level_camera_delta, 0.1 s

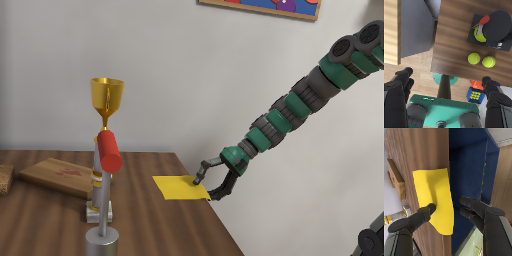R 92 429 918, -66 72 -22, 68 70 23, 44, tips 0 -31 145, 12 30 147, -12 31 147. L 175 136 147, 0 100 0, -44 0 90, 126, tips 0 75 145, 12 -74 147, -12 -74 147. Camera 426, 4 27 96, 99 -13 0

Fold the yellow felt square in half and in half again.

R496502500498499507497t500501500i500498500m500498500 L500500500500500500500
